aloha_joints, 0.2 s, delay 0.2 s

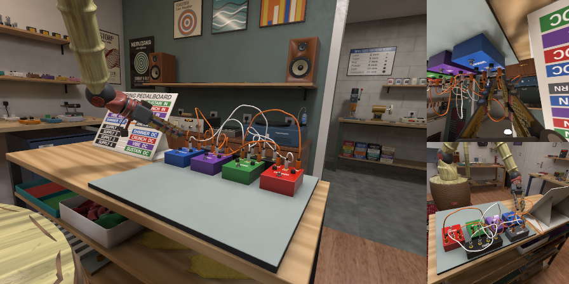R joints -46 39 24 82 -90 55 140, 699 360 120, 81 -34 -47, 39 92 0, 18. Torso joints 256. Camera 120 -207 253, 81 55 -20, 57 -82 4
[-0.798, 0.677, 0.419, 1.439, -1.572, 0.962, 2.448, 0.14, 0.256]

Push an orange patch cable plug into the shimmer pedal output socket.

[-0.774, 0.427, 0.505, 1.686, -1.607, 0.914, 2.523, 0.48, 0.256]
